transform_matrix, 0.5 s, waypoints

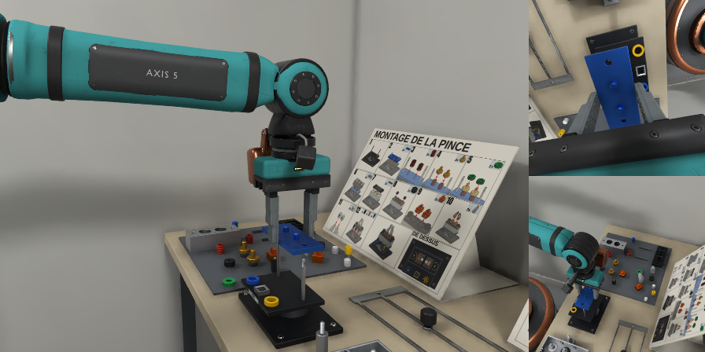R 603 -120 143, -1 0 -100, -99 17 1, 51. Camera 221 -653 364, 52 83 -19, 85 -53 -1
matrix: -0.169 -0.985 -0.009 0.603 -0.986 0.169 0.002 -0.120 0.000 0.009 -1.000 0.143; gripper: 0.051

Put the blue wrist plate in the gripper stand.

matrix: -0.169 -0.986 -0.008 0.602 -0.986 0.169 -0.001 -0.119 0.002 0.008 -1.000 0.139; gripper: 0.041
